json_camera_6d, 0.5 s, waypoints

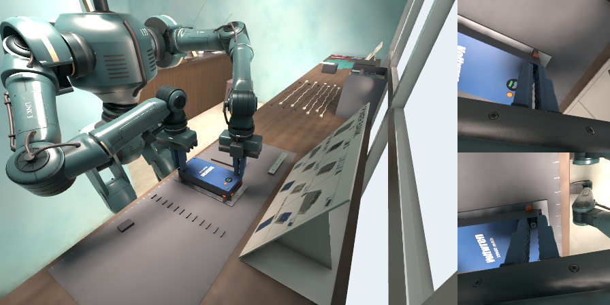R -149 38 673, -1 84 54, -89 -26 37, 12. L 31 56 648, -1 84 55, 94 19 -28, 5. Base. Camera 462, 2 -84 -54
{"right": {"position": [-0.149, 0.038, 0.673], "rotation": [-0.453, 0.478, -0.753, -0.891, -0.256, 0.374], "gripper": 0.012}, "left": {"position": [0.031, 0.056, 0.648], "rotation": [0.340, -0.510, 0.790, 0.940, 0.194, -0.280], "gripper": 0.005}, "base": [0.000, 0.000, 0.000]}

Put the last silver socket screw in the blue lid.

{"right": {"position": [-0.149, 0.037, 0.673], "rotation": [0.225, 0.532, -0.817, -0.974, 0.113, -0.195], "gripper": 0.012}, "left": {"position": [0.032, 0.056, 0.649], "rotation": [0.861, -0.268, 0.432, 0.508, 0.472, -0.721], "gripper": 0.000}, "base": [0.000, 0.000, 0.000]}
